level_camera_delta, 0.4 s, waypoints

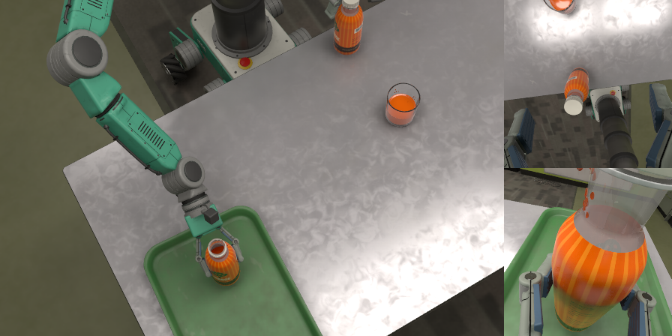R -168 1615 458, 38 42 -82, -91 0 -42, 64. L 138 1404 997, 0 100 0, -83 0 -55, 116. Camera 2465, -6 92 39, 100 6 0

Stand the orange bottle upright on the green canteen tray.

R499503500500499500491 L500500500500500500500
